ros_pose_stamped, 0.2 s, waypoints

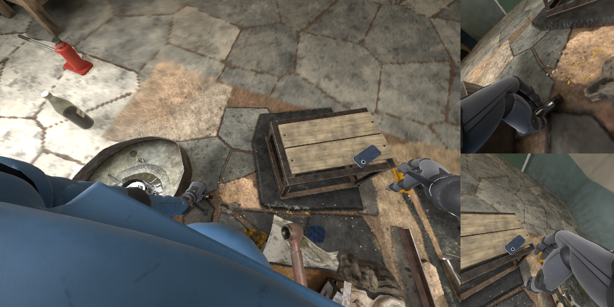R 600 -359 448, 0 0 -100, 91 -42 0, 50, tips 17 13 124, 27 80 125, 6 80 124, -13 41 66. L 362 217 18, -12 -2 -99, -98 -17 13, 21, tips 17 -27 124, 25 -64 124, 6 -66 125, -13 -40 67. Camera 295 22 964, 32 15 -93, 42 -91 0
right_pose: {position: {x: 0.6002, y: -0.3591, z: 0.4482}, orientation: {x: -0.843, y: -0.538, z: 0.000, w: 0.001}}
right_gripper: {position: 0.0501}
right_thumb: {thumb_x: 0.0170, thumb_y: 0.0135, thumb_z: 0.1238}
right_index: {index_x: 0.0266, index_y: 0.0800, index_z: 0.1249}
right_middle: {middle_x: 0.0056, middle_y: 0.0801, middle_z: 0.1244}
right_ring: {ring_x: -0.0131, ring_y: 0.0405, ring_z: 0.0664}
left_pose: {position: {x: 0.3618, y: 0.2166, z: 0.0184}, orientation: {x: 0.765, y: -0.641, z: -0.040, w: 0.049}}
left_gripper: {position: 0.0210}
left_thumb: {thumb_x: 0.0169, thumb_y: -0.0272, thumb_z: 0.1236}
left_index: {index_x: 0.0250, index_y: -0.0638, index_z: 0.1245}
left_middle: {middle_x: 0.0056, middle_y: -0.0656, middle_z: 0.1248}
left_ring: {ring_x: -0.0131, ring_y: -0.0402, ring_z: 0.0667}

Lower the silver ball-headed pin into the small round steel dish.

right_pose: {position: {x: 0.6000, y: -0.3591, z: 0.4486}, orientation: {x: -0.843, y: -0.538, z: -0.001, w: 0.001}}
right_gripper: {position: 0.0502}
right_thumb: {thumb_x: 0.0169, thumb_y: 0.0136, thumb_z: 0.1238}
right_index: {index_x: 0.0264, index_y: 0.0802, index_z: 0.1249}
right_middle: {middle_x: 0.0056, middle_y: 0.0794, middle_z: 0.1242}
right_ring: {ring_x: -0.0132, ring_y: 0.0406, ring_z: 0.0665}
left_pose: {position: {x: 0.3613, y: 0.2165, z: 0.0184}, orientation: {x: 0.765, y: -0.641, z: -0.041, w: 0.050}}
left_gripper: {position: 0.0205}
left_thumb: {thumb_x: 0.0169, thumb_y: -0.0282, thumb_z: 0.1236}
left_index: {index_x: 0.0250, index_y: -0.0648, index_z: 0.1245}
left_middle: {middle_x: 0.0056, middle_y: -0.0646, middle_z: 0.1248}
left_ring: {ring_x: -0.0131, ring_y: -0.0399, ring_z: 0.0672}
